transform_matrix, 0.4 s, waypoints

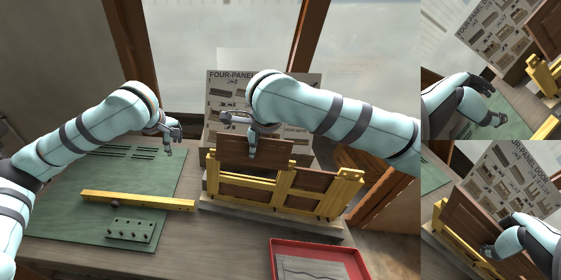R 482 10 1129, -18 1 -98, 98 -1 -18, 9, tips 13 26 104, 20 48 106, 6 48 105. L 469 229 1119, 0 -1 -100, -100 -1 0, 44, tips 13 -11 105, 20 -68 105, 5 -68 106. Base. Head 14 36. Camera 108 25 1459, 75 20 -63, 25 -97 -1
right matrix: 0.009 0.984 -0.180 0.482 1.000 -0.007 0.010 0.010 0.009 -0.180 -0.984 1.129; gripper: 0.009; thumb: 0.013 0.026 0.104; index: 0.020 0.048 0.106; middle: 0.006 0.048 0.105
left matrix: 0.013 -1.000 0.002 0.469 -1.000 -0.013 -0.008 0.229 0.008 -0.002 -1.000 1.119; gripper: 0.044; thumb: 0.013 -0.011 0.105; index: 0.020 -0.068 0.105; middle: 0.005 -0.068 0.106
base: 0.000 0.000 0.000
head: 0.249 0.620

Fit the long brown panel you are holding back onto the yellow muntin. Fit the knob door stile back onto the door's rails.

right matrix: 0.009 0.984 -0.178 0.483 1.000 -0.006 0.021 0.013 0.020 -0.179 -0.984 1.129; gripper: 0.000; thumb: 0.014 0.041 0.100; index: 0.018 0.039 0.103; middle: 0.005 0.043 0.103
left matrix: 0.012 -1.000 0.003 0.463 -1.000 -0.012 0.007 0.261 -0.007 -0.003 -1.000 1.083; middle: 0.006 -0.068 0.105
